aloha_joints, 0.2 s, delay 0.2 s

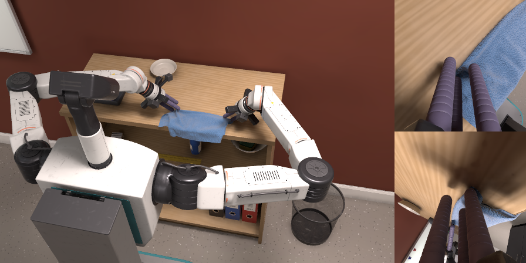R joints 68 75 107 110 86 64 38, 602 -266 406, 29 54 -79, -37 -69 -62, 24. L joints 87 40 85 109 -87 -55 -124, 612 -35 407, 29 -54 -79, -58 -76 31, 24. Torso joints 703. Camera -610 -492 1731, 63 19 -75, 23 -97 -6
[1.521, 0.690, 1.483, 1.908, -1.516, -0.953, -2.170, 0.21, 1.183, 1.313, 1.862, 1.925, 1.506, 1.111, 0.668, 0.21, 0.703]

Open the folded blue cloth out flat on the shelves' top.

[1.514, 0.718, 1.480, 1.999, -1.575, -0.969, -2.082, 0.21, 1.166, 1.374, 1.859, 2.003, 1.512, 1.082, 0.693, 0.21, 0.703]
